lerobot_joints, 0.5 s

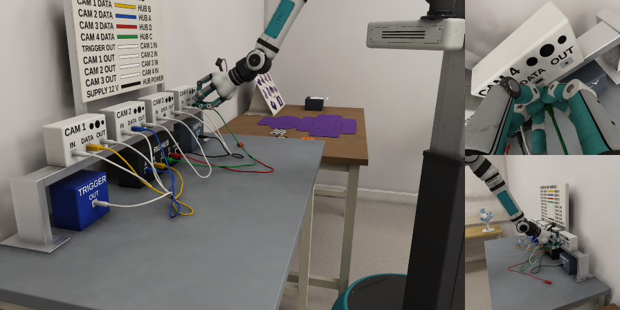R joints -61 66 85 -153 30 -14, 489 650 181, 59 60 -54, -38 -38 -84, 14, tips 0 -9 142, 7 -1 140, 14 10 143, -15 10 143, -6 0 140. Torso joints 930. Base. Camera -789 1200 401, 84 -45 -29, -47 -88 0
{"j1.pos": -60.7, "j2.pos": 66.3, "j3.pos": 84.7, "j4.pos": -153.5, "j5.pos": 30.3, "j6.pos": -14.3, "grip.pos": 9, "thumb_x.pos": 0.0, "thumb_y.pos": -9.1, "thumb_z.pos": 141.9, "index_x.pos": 7.5, "index_y.pos": -0.7, "index_z.pos": 140.5, "middle_x.pos": 13.7, "middle_y.pos": 10.0, "middle_z.pos": 142.8, "ring_x.pos": -15.1, "ring_y.pos": 10.3, "ring_z.pos": 143.1, "little_x.pos": -6.4, "little_y.pos": -0.1, "little_z.pos": 140.0, "t1.pos": 930.0, "forward.pos": 0.0, "left.pos": 0.0, "turn_left.pos": 0.0}

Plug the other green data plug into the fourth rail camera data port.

{"j1.pos": -60.6, "j2.pos": 66.7, "j3.pos": 84.0, "j4.pos": -153.4, "j5.pos": 30.2, "j6.pos": -14.5, "grip.pos": 0, "thumb_x.pos": 0.0, "thumb_y.pos": -2.7, "thumb_z.pos": 137.8, "index_x.pos": -2.3, "index_y.pos": 1.1, "index_z.pos": 133.8, "middle_x.pos": 1.6, "middle_y.pos": 1.9, "middle_z.pos": 134.7, "ring_x.pos": -1.1, "ring_y.pos": 2.0, "ring_z.pos": 134.3, "little_x.pos": 2.6, "little_y.pos": 1.1, "little_z.pos": 134.5, "t1.pos": 930.0, "forward.pos": 0.0, "left.pos": 0.0, "turn_left.pos": 0.0}
